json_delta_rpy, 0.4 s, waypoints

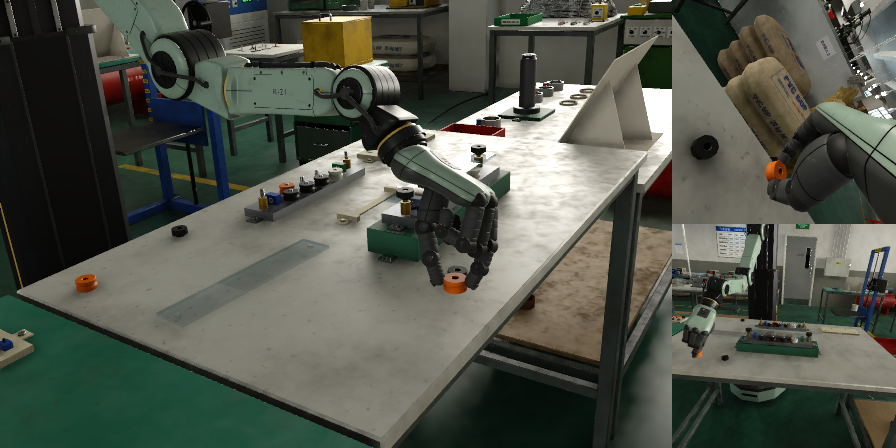R 868 23 54, 16 -31 -94, 96 26 7, 14, tips 19 32 149, 21 75 150, 8 54 75, -13 52 68. Base. Camera 1269 -639 435, -63 69 -37, 76 65 -6

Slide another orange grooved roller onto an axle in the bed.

{"arm": {"position": {"x": -19.9, "y": 8.1, "z": 23.4}, "grip": 0.00, "thumb": {"thumb_x": 1.8, "thumb_y": 10.6, "thumb_z": -2.3}, "index": {"index_x": 2.0, "index_y": -11.0, "index_z": -3.0}, "middle": {"middle_x": 0.0, "middle_y": 0.0, "middle_z": 0.3}, "ring": {"ring_x": 0.0, "ring_y": -0.7, "ring_z": 0.1}}, "base": {"forward": 0.1, "left": 0.0, "turn_left": 0.0}}
